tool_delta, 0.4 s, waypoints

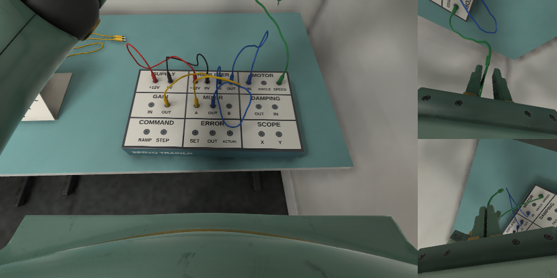R 149 134 482, 6 88 47, 59 35 -73, 2. L 119 205 487, 59 79 19, -32 1 95, 21. Base. Head 0 66. Camera 501, 0 91 40, 100 0 0

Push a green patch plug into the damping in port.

R500500500500500500498 L502501521497493497519
